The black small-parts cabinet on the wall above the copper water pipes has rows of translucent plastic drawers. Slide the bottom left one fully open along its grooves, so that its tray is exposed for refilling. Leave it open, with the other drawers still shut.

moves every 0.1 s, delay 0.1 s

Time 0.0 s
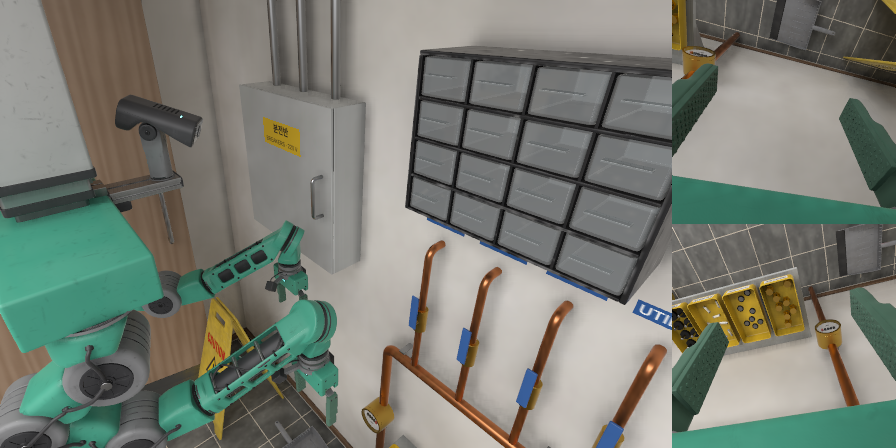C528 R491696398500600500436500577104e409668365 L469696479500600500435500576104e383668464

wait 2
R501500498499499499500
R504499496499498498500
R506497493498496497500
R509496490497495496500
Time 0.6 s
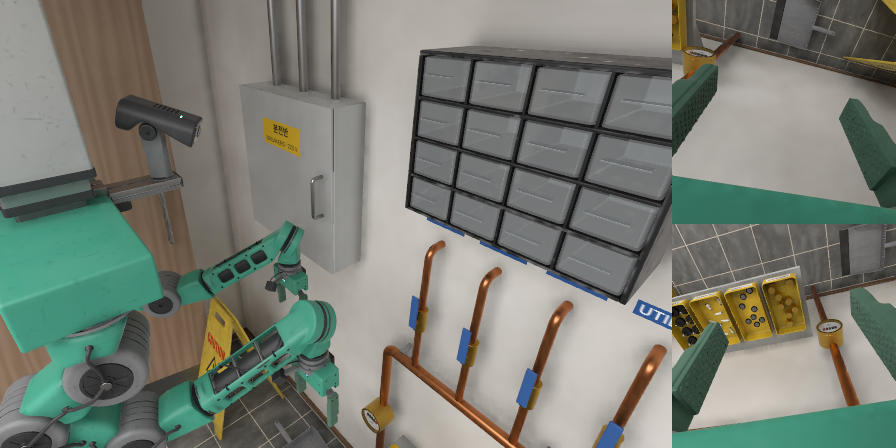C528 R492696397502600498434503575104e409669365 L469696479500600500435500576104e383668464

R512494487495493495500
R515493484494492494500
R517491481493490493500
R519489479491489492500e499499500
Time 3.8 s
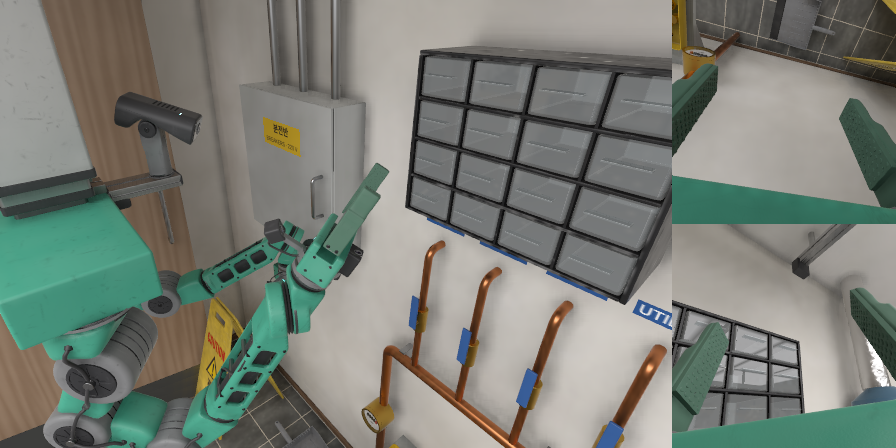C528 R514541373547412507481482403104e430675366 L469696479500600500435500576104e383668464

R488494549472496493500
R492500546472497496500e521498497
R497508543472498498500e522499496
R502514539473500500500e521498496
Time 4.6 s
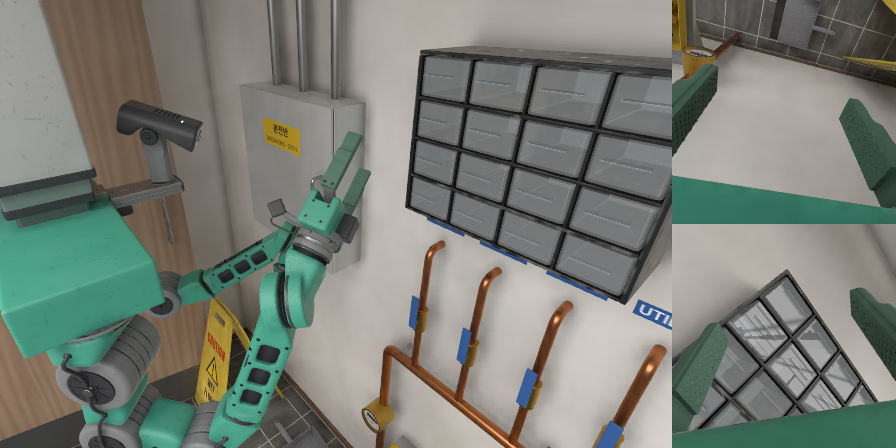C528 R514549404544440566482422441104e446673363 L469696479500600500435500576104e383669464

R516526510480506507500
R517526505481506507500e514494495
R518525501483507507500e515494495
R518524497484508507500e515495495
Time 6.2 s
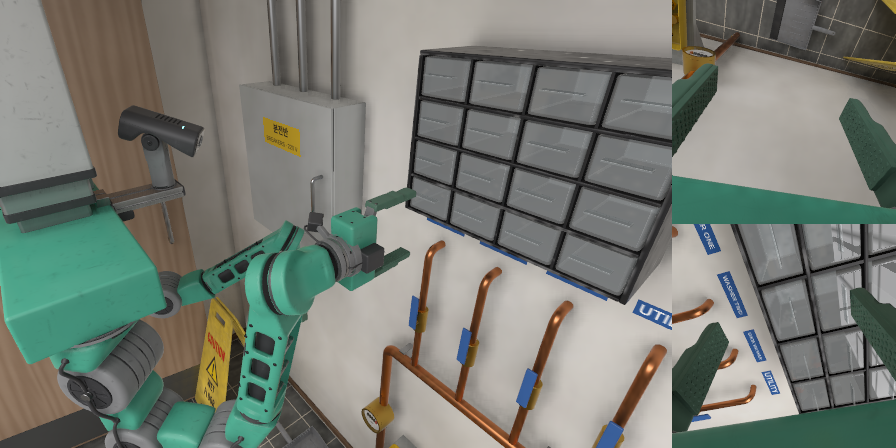C528 R533575396576499565500400499104e456666359 L469696479500600500435500576104e383669464

R500501500
hold
hold
hold
R500500504500500500460e497498503
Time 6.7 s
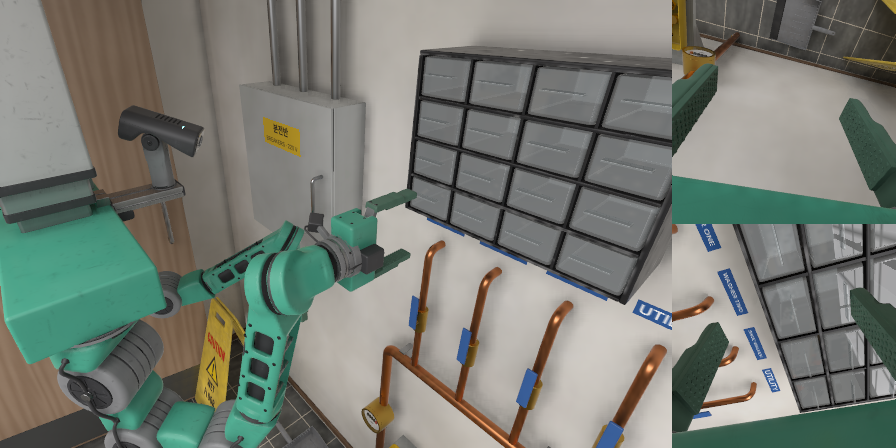C528 R533576396576500565500400499104e456666359 L469696479500600500435500576104e383669464

R501500508500500500460
R502501513500500500460
R504501518
R505500521
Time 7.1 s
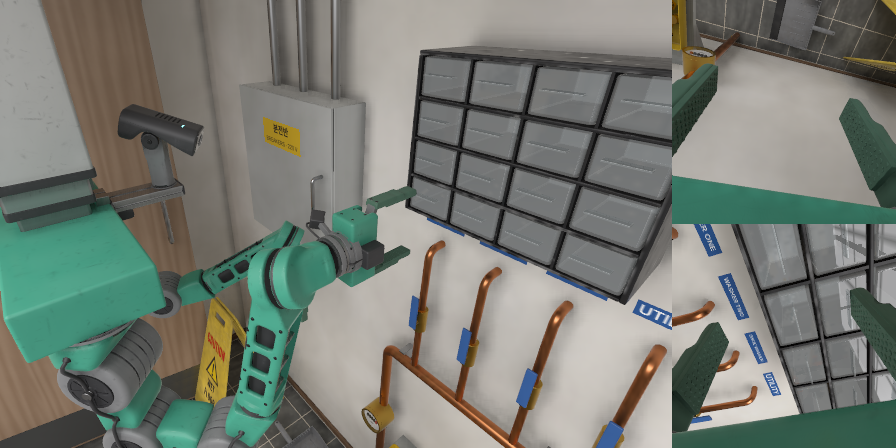C528 R534576401576500565500400499101e456666362 L469696479500600500435500576104e383668464

R506499523500500500460
R507500522500500500460
R508500521500500500460
R509500519500500500460
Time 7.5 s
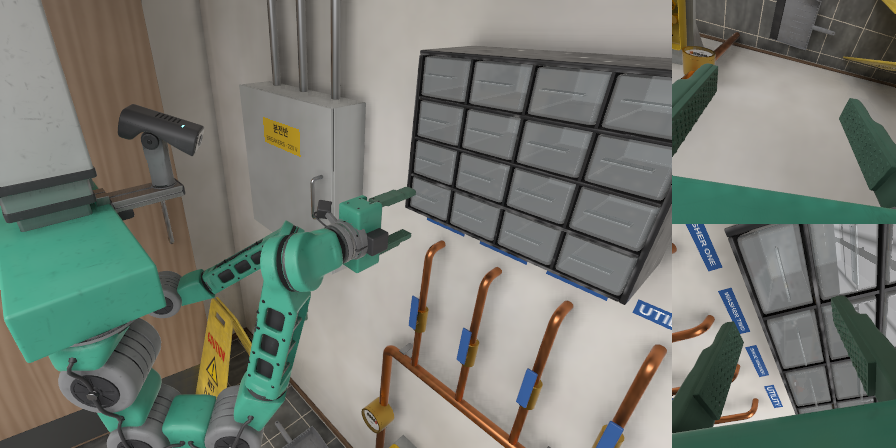C528 R537576410576500565500400499065e457665368 L469696479500600500435500576104e383668464

R509499516500500500463
R507499510
R504500505
R502501503
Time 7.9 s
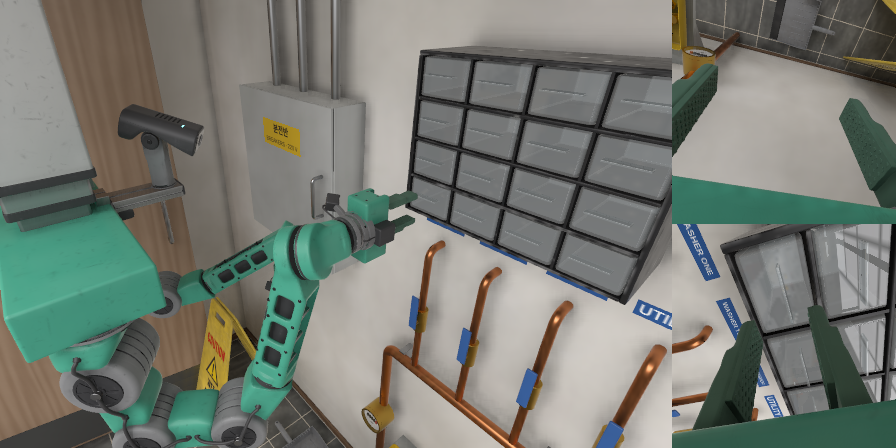C528 R540576415576500565500400499029e458664370 L469696479500600500435500576104e383668464

R501500501
hold
hold
hold
R502499504500500500486e498497501
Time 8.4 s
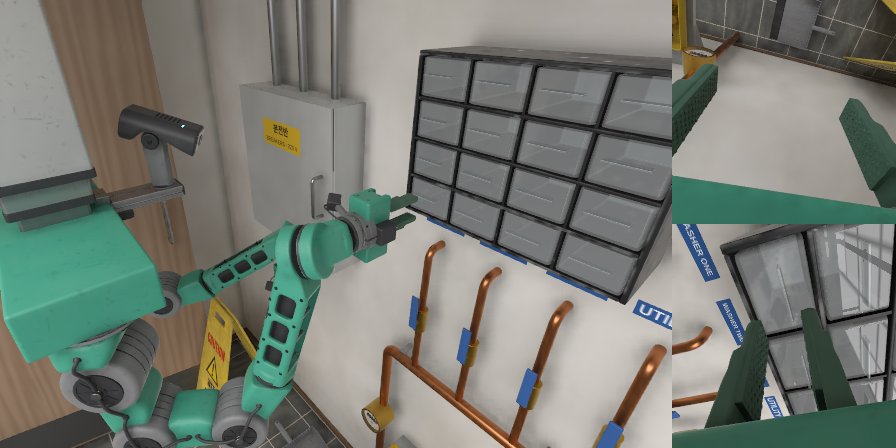C528 R540576415576500565500400499028e458664370 L469696479500600500435500576104e383668464

R505498507
R508498510
R510499511
R511499512
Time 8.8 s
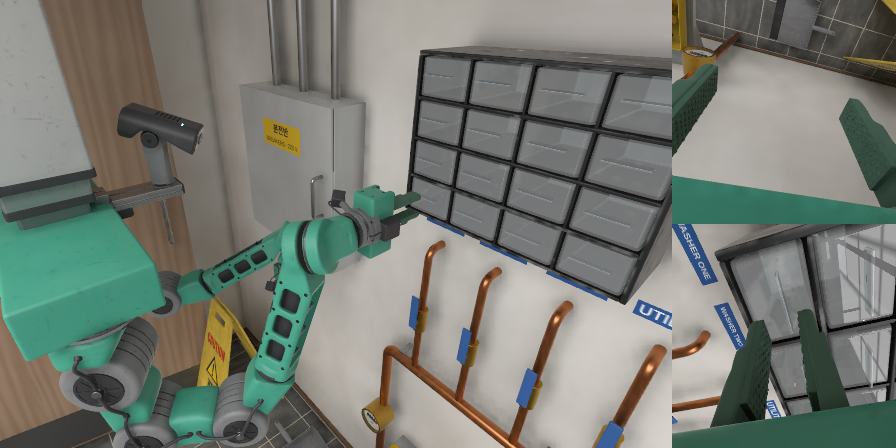C528 R543575419576500565500400499014e459662372 L469696479500600500435500576104e383668464

R512499512
R511500510
R509499508
R507500506
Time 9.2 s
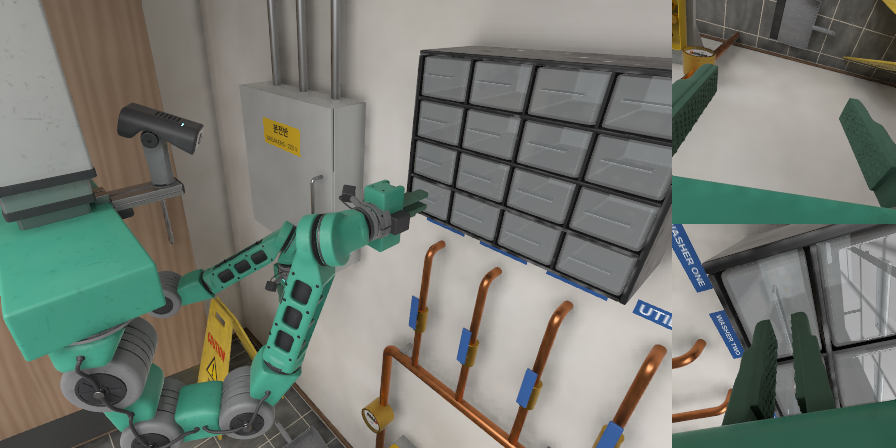C528 R548575423576500565500400499014e460661375 L469696479500600500435500576104e383668464

R506500504
R504501502
hold
hold
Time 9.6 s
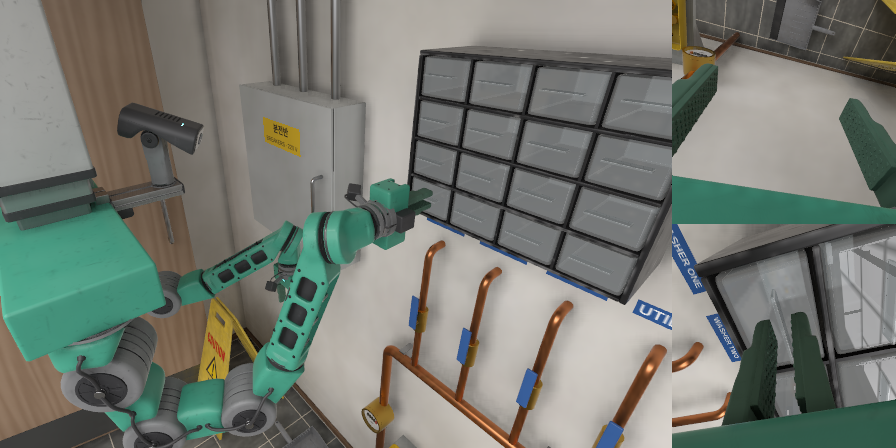C528 R549575424576500565500400499014e461660375 L469696479500600500435500576104e383668464

R501500501
R502500502500500500486
hold
hold
hold
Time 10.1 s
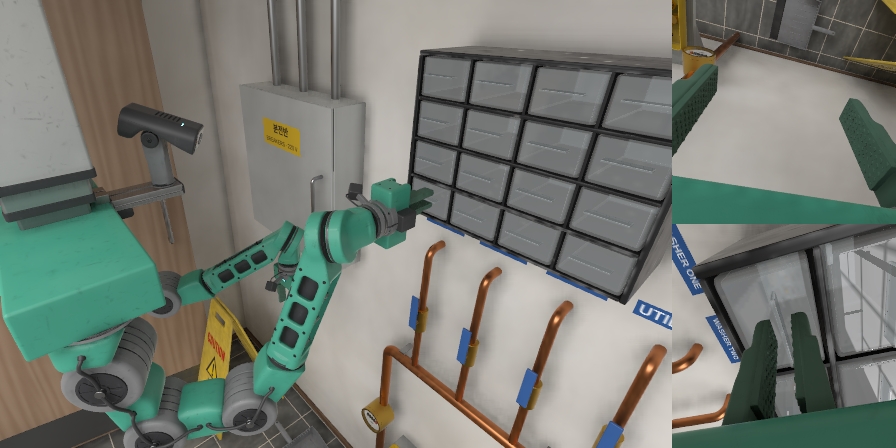C528 R550575425576500565500400499009e461660376 L469696479500600500435500576104e383668464

hold
hold
hold
hold
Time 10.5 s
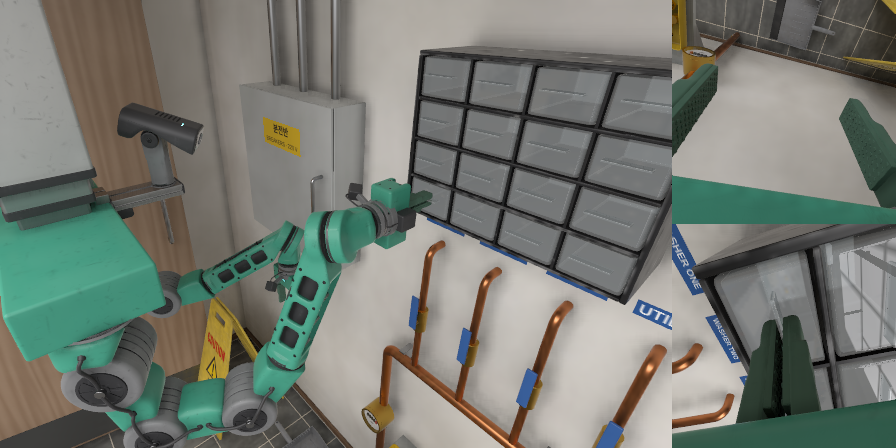C528 R550575425576500565500400499003e461660376 L469696479500600500435500576104e383668464

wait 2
R499500500
R498500498
R495499496
R493499495
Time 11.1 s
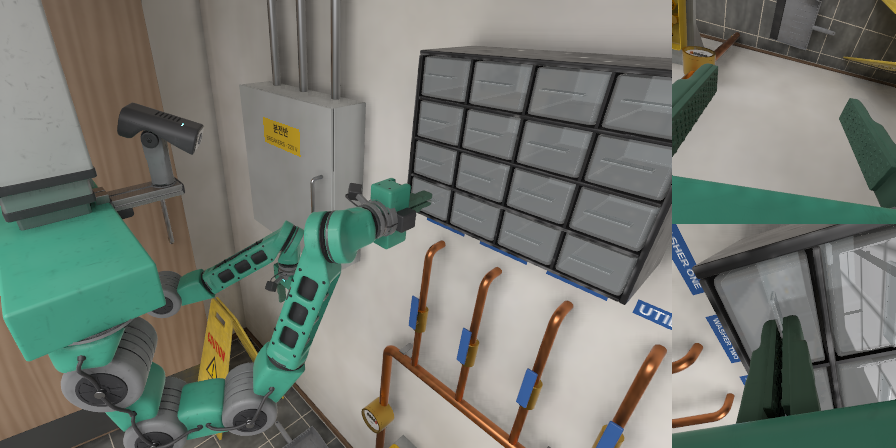C528 R549575424576500565500400499002e461660375 L469696479500600500435500576104e383668464

R491499493
R490499492
R488499491
R488499490
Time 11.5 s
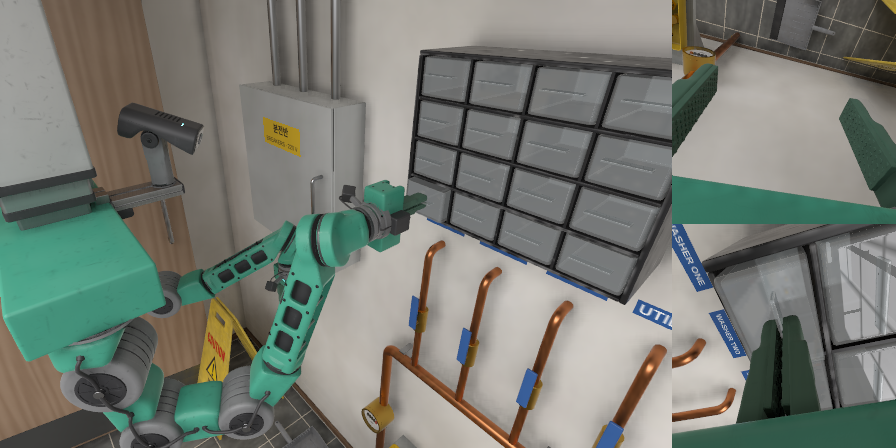C528 R546575421576500565500400500002e459661373 L469696479500600500435500576104e383668464

R487500490
R487500491
R487500491
R488500491
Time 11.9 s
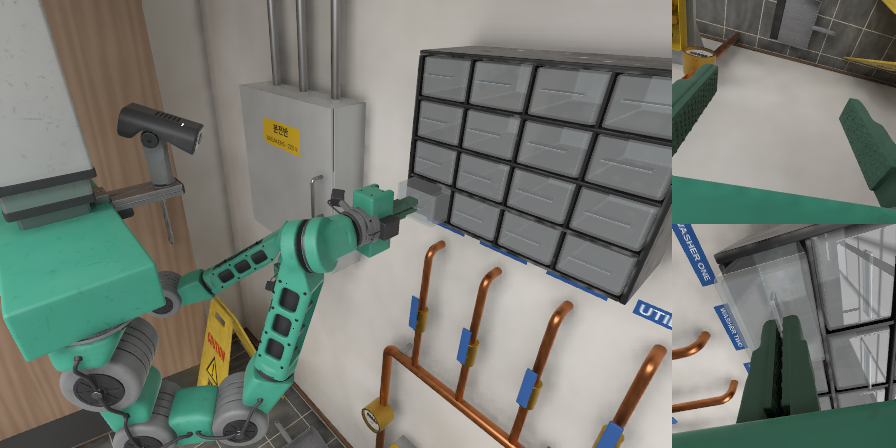C528 R541575417576500565500400499002e457663371 L469696479500600500435500576104e383668464

R489500492
R490499493
R492499494
R494499496
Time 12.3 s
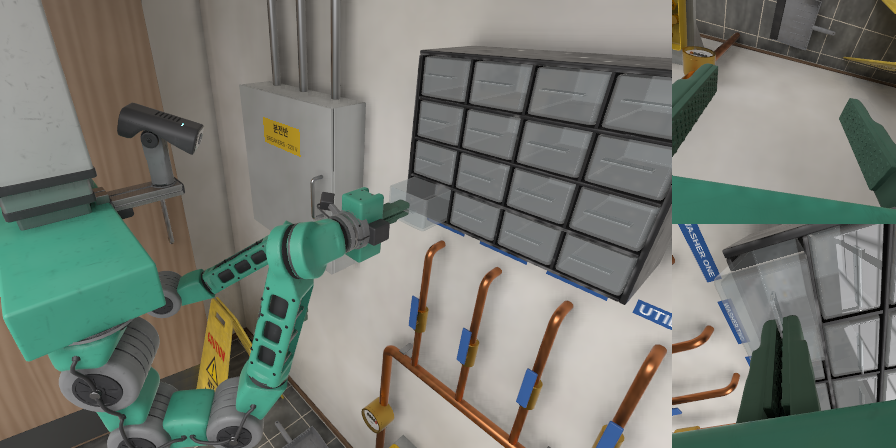C528 R536575413576500565500400500002e456664369 L469696479500600500435500576104e383668464

hold
hold
hold
R498499499
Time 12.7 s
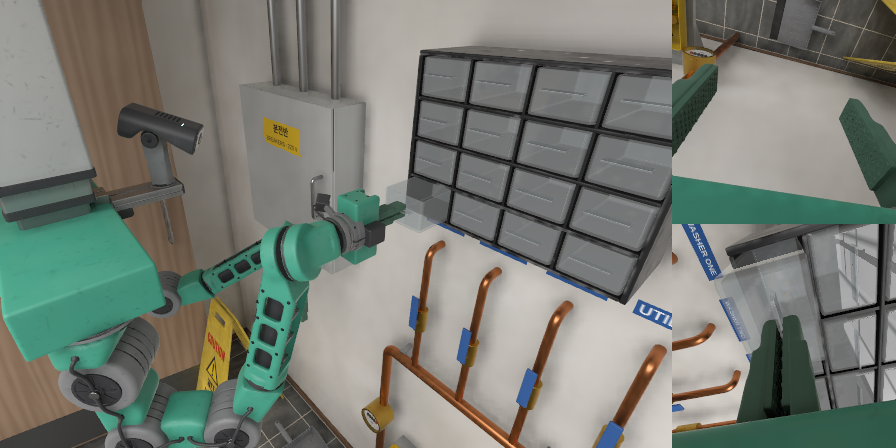C528 R535575412576500565500400500002e455664369 L469696479500600500435500576104e383668464

R496499497
R494499496
R493499495
R492500494
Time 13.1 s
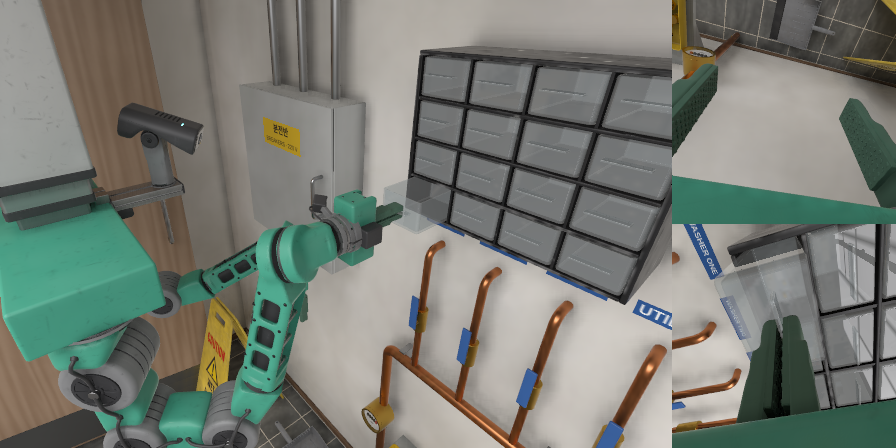C528 R533575411576500565500400500002e454664368 L469696479500600500435500576104e383668464

R492500494
R492500494
R492500494
R493499495
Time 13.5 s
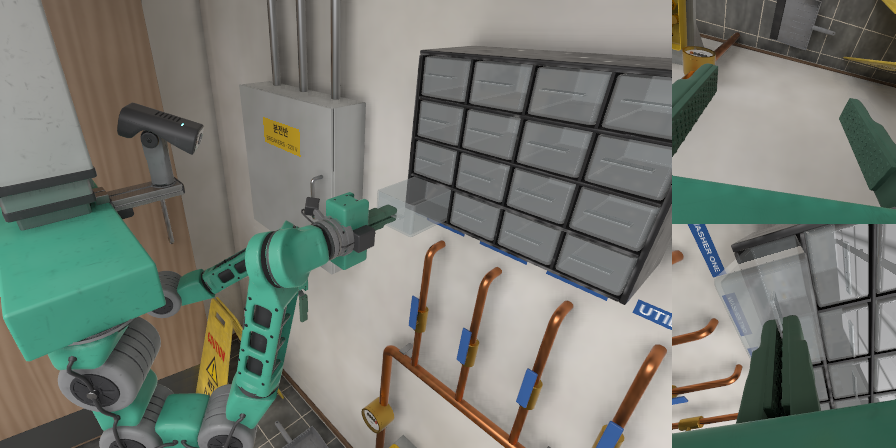C528 R530575408576500565500400499002e453665366 L469696479500600500435500576104e383668464

R494499496
R495500497
R496500497
R496500498
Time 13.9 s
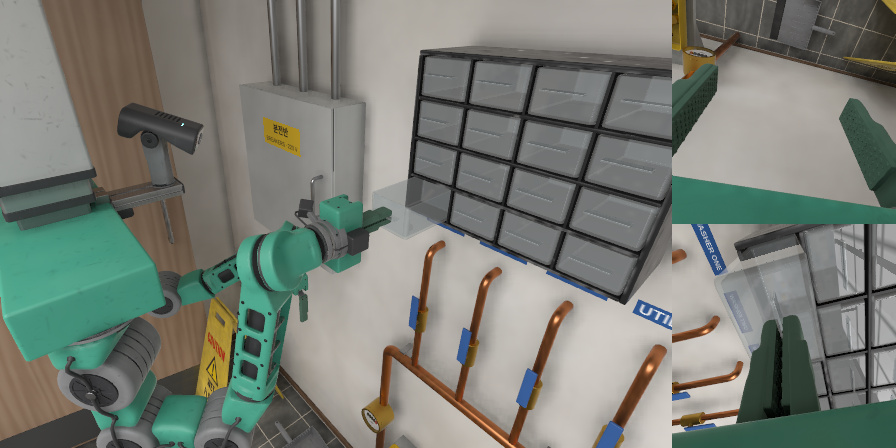C528 R528575406576500565500400499002e452665365 L469696479500600500435500576104e383668464

R497500498
hold
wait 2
R499500499
R497500498
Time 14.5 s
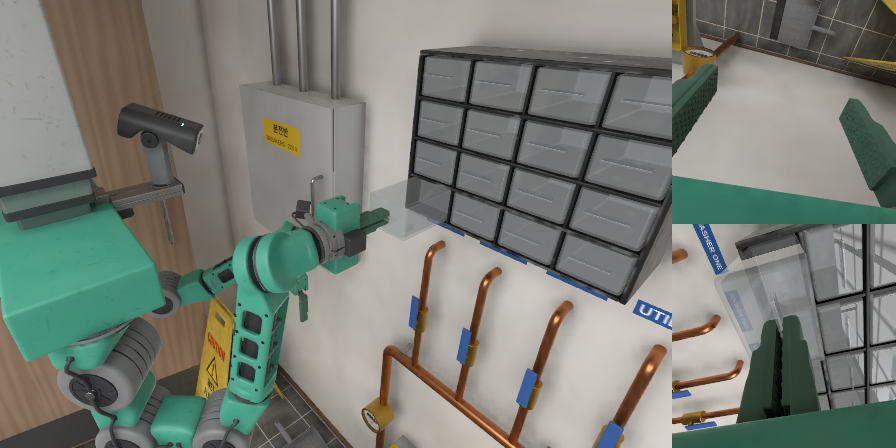C528 R527575406576500565500400499002e452665365 L469696479500600500435500576104e383668464

R497500498
R497500498
R498500498
R498500498
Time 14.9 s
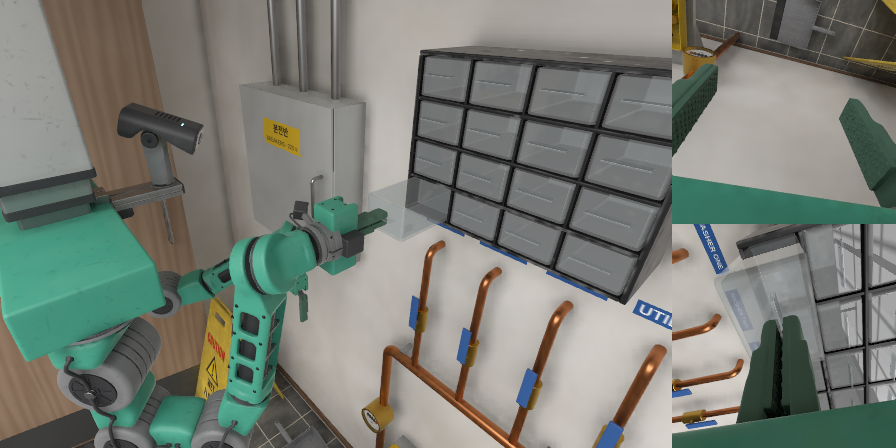C528 R526575405576500565500400499002e451666364 L469696479500600500435500576104e383668464

R498500499
R497500498
hold
hold
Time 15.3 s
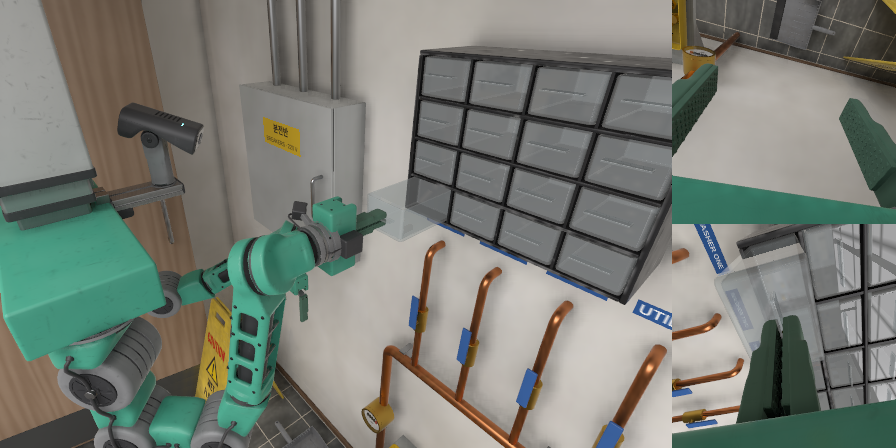C528 R526575405576500565500400499002e451666364 L469696479500600500435500576104e383668464

R496500498
R496500497
R495500496
R494500496
hold
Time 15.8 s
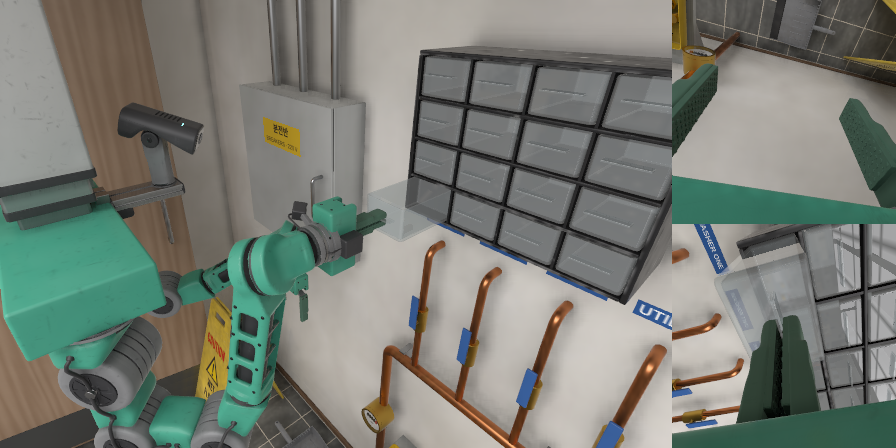C528 R526575405576500565500400499002e451666364 L469696479500600500435500576104e383668464

hold
R494500496500500500514
R494500495500500500510
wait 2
R497501497
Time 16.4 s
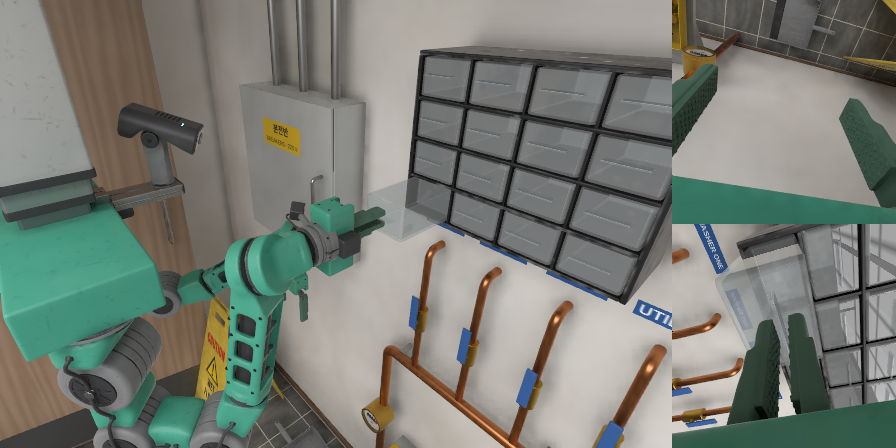C528 R524575403576500565500400499016e450666363 L469696479500600500435500576104e383668464

hold
R499500500
R496500497
R492500493500500500514
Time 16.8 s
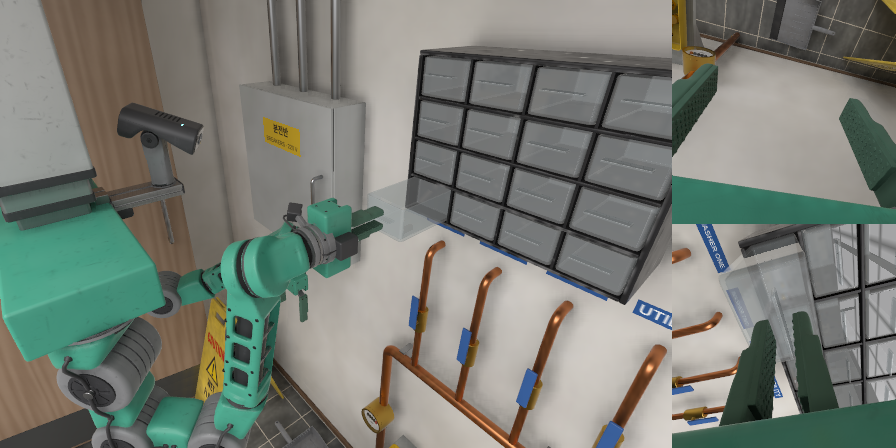C528 R523575403576500565500400499016e450666363 L469696479500600500435500576104e383668464

R489501490
R486502487500500500540
R484502483500500500540
R483504479500500500540e493505486
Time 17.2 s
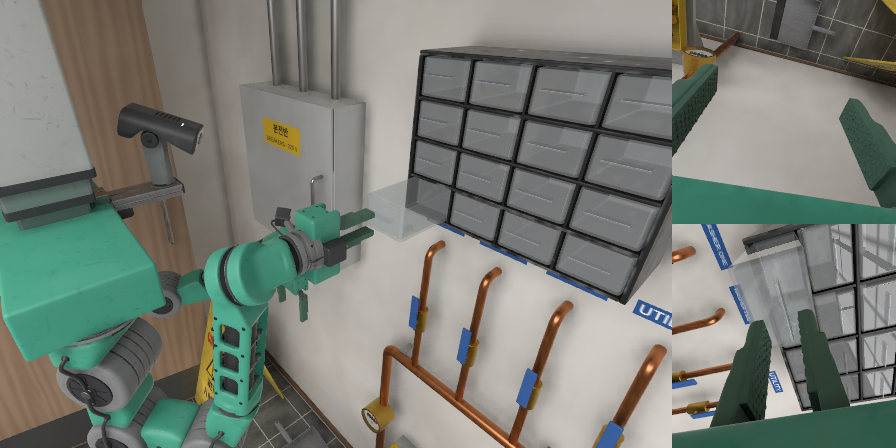C528 R518575398576500565500400499033e447667360 L469696479500600500435500576104e383668464

R483507477500500500540
R485510477500500501540
R487511478500500500540
R490511481499499500540
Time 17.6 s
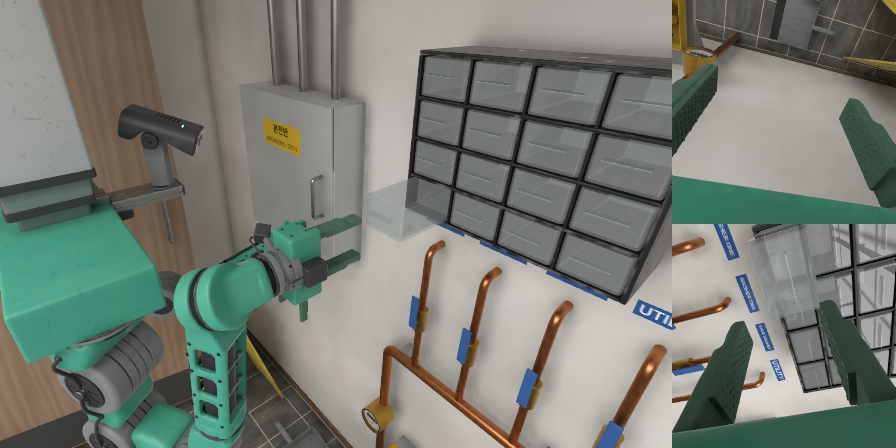C528 R511579388576500564500400499063e442671354 L469696479500600500435500576104e383668464

R493510485500499500540
R496507488500500500500
R498506492
R498503495
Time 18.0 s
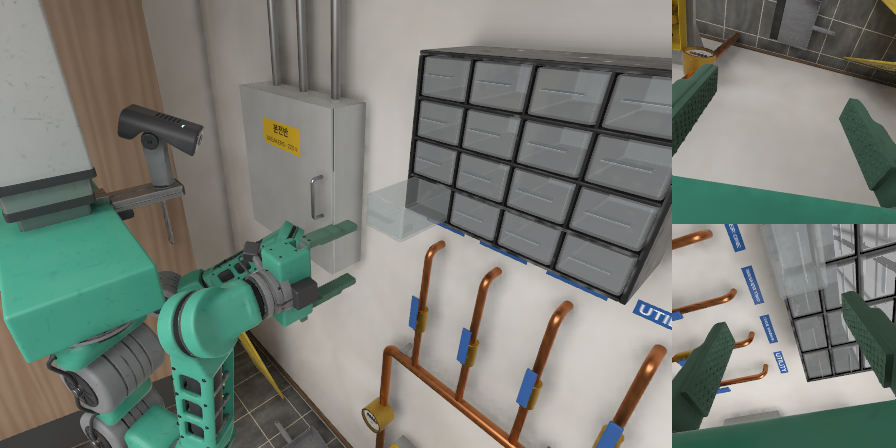C528 R509582383576499565500400499099e439673352 L469696479500600500435500576104e383668464

hold
hold
hold
hold
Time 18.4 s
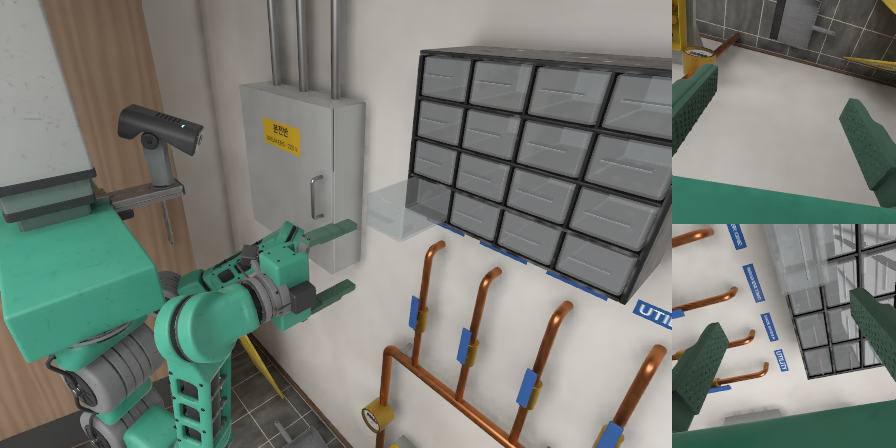C528 R509582382576500565500400499103e438674352 L469696479500600500435500576104e383668464

hold
hold
hold
hold
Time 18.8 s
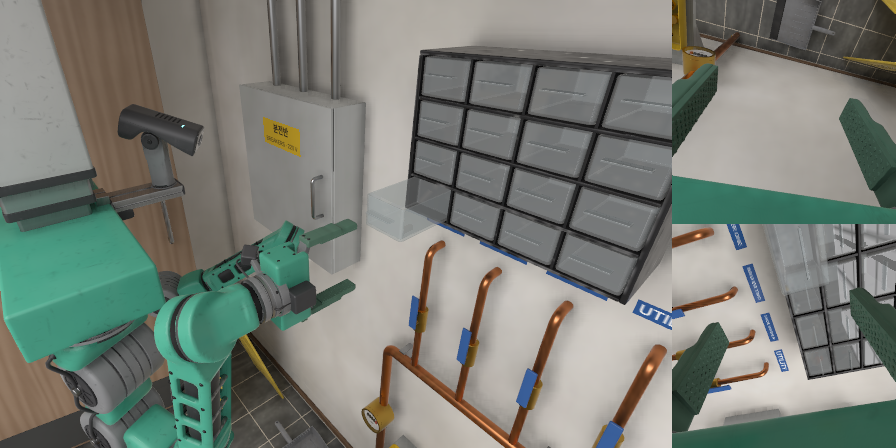C528 R509582382576500565500400499103e438674352 L469696479500600500435500576104e383668464

hold
hold
hold
hold
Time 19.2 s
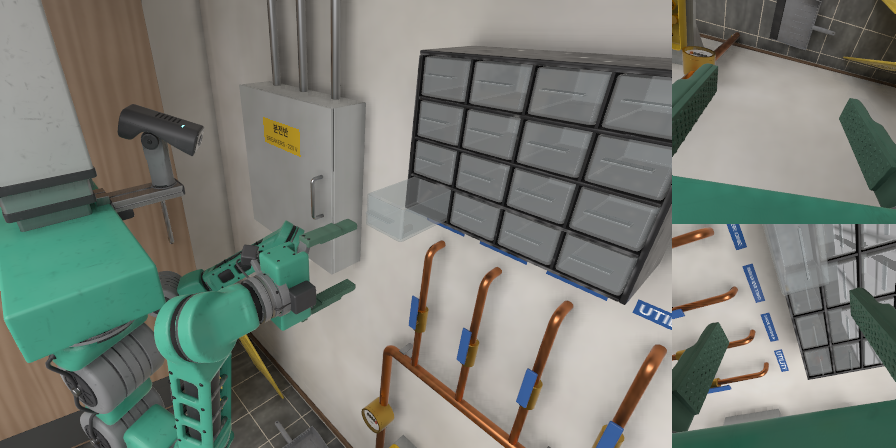C528 R509582382576500565500400499103e438674352 L469696479500600500435500576104e383668464

done
